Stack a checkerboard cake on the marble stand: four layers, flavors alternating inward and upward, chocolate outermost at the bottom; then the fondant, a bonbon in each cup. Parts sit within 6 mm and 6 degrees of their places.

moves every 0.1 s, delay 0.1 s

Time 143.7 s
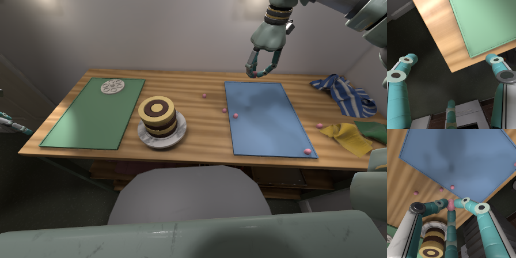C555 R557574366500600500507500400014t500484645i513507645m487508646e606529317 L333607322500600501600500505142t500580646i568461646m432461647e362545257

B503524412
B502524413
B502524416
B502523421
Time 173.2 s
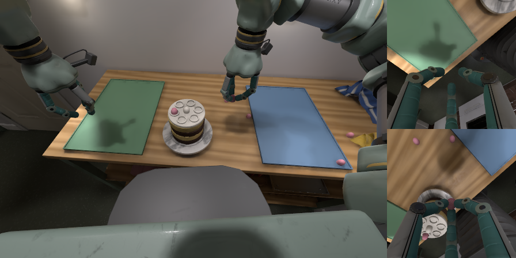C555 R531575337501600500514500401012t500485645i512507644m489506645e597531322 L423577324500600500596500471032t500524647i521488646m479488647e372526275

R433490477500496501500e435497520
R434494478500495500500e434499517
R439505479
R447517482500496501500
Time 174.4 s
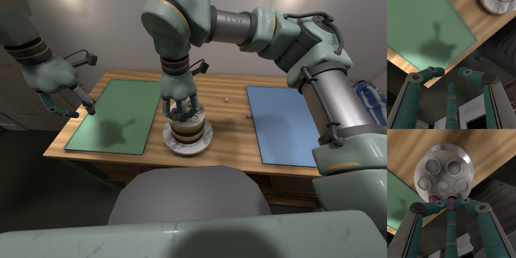C555 R494583325500600500524500403012t500485645i512507644m489506645e562537332 L423577324500600500596500471032t500524647i521488646m479488647e373526276

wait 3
R502499499
R503499499
hold
hold
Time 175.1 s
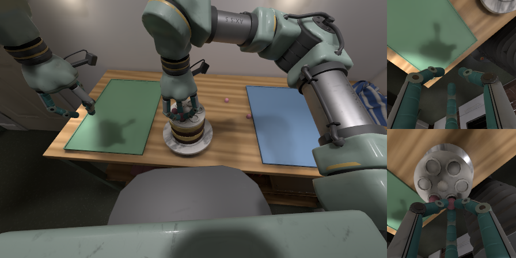C555 R494583325500600500524500403012t500485645i512507644m489506645e562537332 L423577324500600500596500471032t500524647i521488646m479488647e373526276

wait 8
R501501498
R501503498i485491491m515491491
R501505498
R501505499
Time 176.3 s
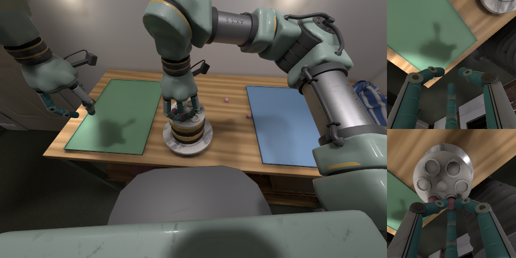C555 R494583325500600500524500403012t500485645i512507644m489506645e562538332 L423577324500600500596500471032t500524647i521488646m479488647e373526276

R501505499
R501504499
hold
hold
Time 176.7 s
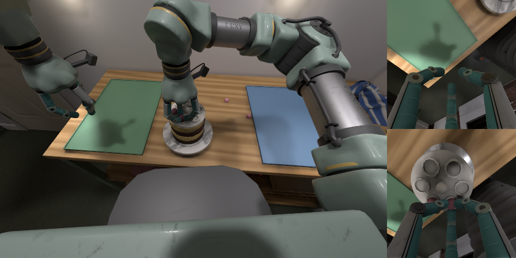C555 R494585325500600500524500403012t500485645i512507644m489506645e562539333 L423577324500600500596500471032t500524647i521488646m479488647e373526276

R501499499
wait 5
R501498499t500506497i492495496m508495495
R502498499t500501500i499499500m501499500
R502497499t500499500i501501500m499501500
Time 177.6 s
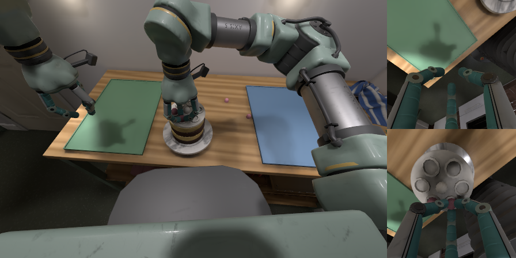C555 R494585325500600500524500403012t500485645i512507644m489506645e562539333 L423577324500600500596500471032t500524647i521488646m479488647e373526276

R501496499t500498500i502501500m498501500
R501490499t500497499i503501499m498502499
R502482499
R508469498t500498500i502501500m496502500
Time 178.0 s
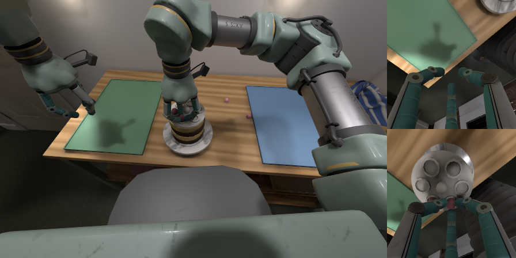C555 R494584325500600500524500403017t500482645i514508645m487508645e562538332 L423577324500600500596500471032t500524647i521488646m479488647e373526276

R518460496t500498501i503502501m495502501
R536465493t500497502i503502502m495502502
R553478491
R565496489m498501501
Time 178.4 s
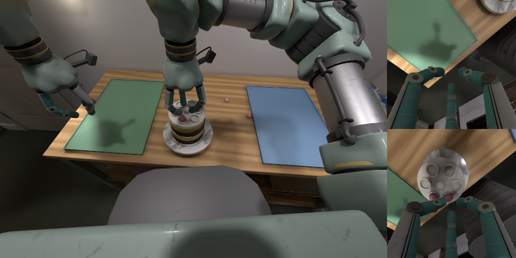C555 R501573324500600500524500403026t500479646i518510646m482510646e572530330 L423577324500600500596500471032t500524647i521488646m479488647e373526276

R569507489
R569515490i501501500
R568520491e566521478
R567521491e566522473
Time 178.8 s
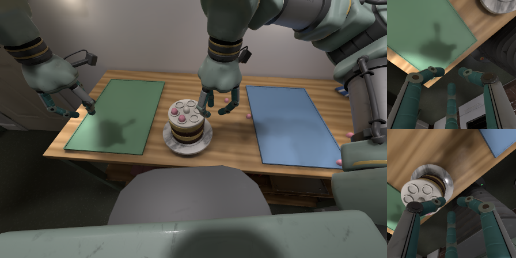C555 R520574322499600500524501403028t500478647i519511646m481511647e588532326 L423577324500600500596500471032t500524647i521488646m479488647e372526276

R568521490
R568520490
R569520489
R569521489
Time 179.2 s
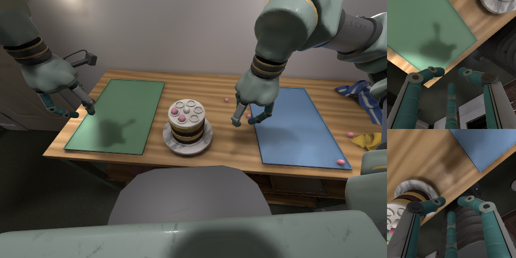C555 R545582319499600500524500403028t500478647i520511646m481511647e616540312 L423577324500600500596500471032t500524647i521488646m479488647e372527275

R569521489
R568521489
R567521489
R566520489
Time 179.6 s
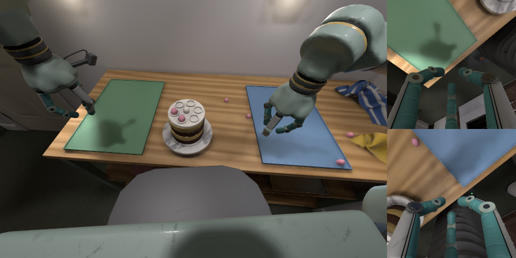C555 R565589316499600500524500403028t500478647i520511646m481511647e631544297 L423577324500600500596500471032t500524647i521488646m479488647e372526276

R565520490
R565520490
R566520490
R567521488
